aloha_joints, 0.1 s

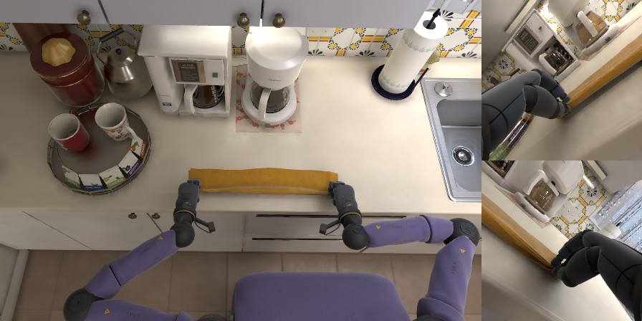R joints 92 37 -90 134 14 -97 92, 525 -110 26, 50 0 -87, 87 1 50, 0, tips 17 28 105, 26 40 106, 7 40 106. L joints 110 83 -110 136 15 -54 84, 527 333 25, 50 0 -87, -87 0 -50, 0, tips 16 -34 106, 26 -44 107, 7 -44 107. Torso joints 236. Camera 122 198 1114, 42 -1 -91, 1 -100 1
[1.921, 1.447, -1.921, 2.382, 0.258, -0.938, 1.458, 0.00, 0.016, -0.034, 0.106, 0.026, -0.044, 0.107, 0.007, -0.044, 0.107, 1.600, 0.640, -1.577, 2.339, 0.236, -1.692, 1.598, 0.00, 0.017, 0.028, 0.105, 0.026, 0.040, 0.106, 0.007, 0.040, 0.106, 0.236]

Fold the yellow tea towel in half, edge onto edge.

[1.921, 1.448, -1.921, 2.381, 0.258, -0.937, 1.457, 0.01, 0.020, -0.064, 0.091, 0.026, -0.025, 0.095, 0.007, -0.033, 0.101, 1.601, 0.640, -1.578, 2.341, 0.234, -1.694, 1.597, 0.00, 0.020, 0.055, 0.093, 0.026, 0.024, 0.095, 0.007, 0.032, 0.101, 0.236]
